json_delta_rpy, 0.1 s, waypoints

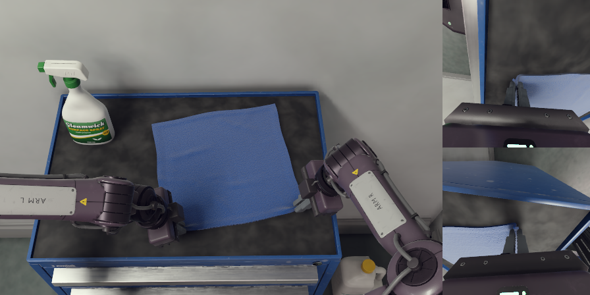R 493 -360 17, 4 36 -93, -98 -18 -11, 4. L 442 -88 17, 16 -32 -93, 98 19 11, 4. Camera -12 -188 1048, 54 0 -84, -1 -100 -1

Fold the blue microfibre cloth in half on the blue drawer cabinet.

{"right": {"position": {"x": -2.7, "y": -0.6, "z": 1.0}, "rotation": {"roll": -0.3, "pitch": 0.4, "yaw": -0.6}, "grip": 0.00}, "left": {"position": {"x": -2.2, "y": -0.5, "z": 1.4}, "rotation": {"roll": 0.1, "pitch": 0.2, "yaw": 0.0}, "grip": 0.00}}
